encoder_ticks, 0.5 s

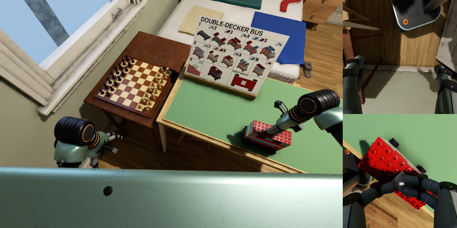R joints -13 56 112 54 -90 83, 366 -428 143, 0 0 -100, 43 -90 0, 11, tips 0 -15 128, 12 13 129, -12 12 129. L joints -25 12 141 11 -115 -11, 258 257 152, 0 0 -100, -93 36 0, 126, tips 0 75 145, 12 -74 147, -12 -74 147. Torso joints 790. Base. Camera 115 0 772, 46 1 -89, 2 -100 0
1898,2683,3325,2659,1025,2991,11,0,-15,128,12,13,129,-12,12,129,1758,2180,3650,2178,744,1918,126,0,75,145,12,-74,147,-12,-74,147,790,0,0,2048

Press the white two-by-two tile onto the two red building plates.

1903,2652,3307,2632,1023,2969,13,0,-14,129,12,15,132,-12,15,132,1760,2174,3649,2172,741,1913,126,0,75,145,12,-74,147,-12,-74,147,790,0,0,2048
